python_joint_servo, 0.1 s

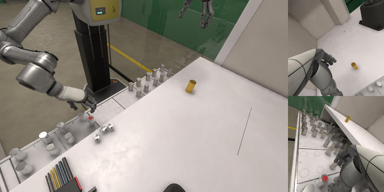R joints 2 59 0 109 84 -67 -32, 523 -445 847, 2 8 -100, 67 74 7, 63, tips 12 12 134, 25 91 135, 6 90 135, -11 91 131. L joints 105 50 -80 105 75 -79 81, 691 54 1210, 0 0 -100, -100 0 0, 104, tips 9 10 133, 25 -112 135, 6 -113 135, -11 -113 131. Torso joints 730. Camera 962 -581 1378, -40 56 -72, 73 68 12
right.servo_j([0.034, 1.029, -0.009, 1.903, 1.467, -1.162, -0.563])
right.gripper.move(0.063)
right.move_thumb(0.012, 0.012, 0.134)
right.move_index(0.025, 0.091, 0.135)
right.move_middle(0.006, 0.090, 0.135)
right.move_ring(-0.011, 0.091, 0.131)
left.servo_j([1.830, 0.865, -1.401, 1.830, 1.304, -1.381, 1.408])
left.gripper.move(0.104)
left.move_thumb(0.009, 0.010, 0.133)
left.move_index(0.025, -0.112, 0.135)
left.move_middle(0.006, -0.113, 0.135)
left.move_ring(-0.011, -0.113, 0.131)
torso.move(0.730)

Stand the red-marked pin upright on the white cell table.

right.servo_j([0.061, 0.971, -0.064, 1.829, 1.456, -1.147, -0.674])
right.move_thumb(0.012, 0.011, 0.134)
right.move_middle(0.006, 0.091, 0.135)
left.servo_j([1.831, 0.866, -1.400, 1.831, 1.306, -1.382, 1.408])
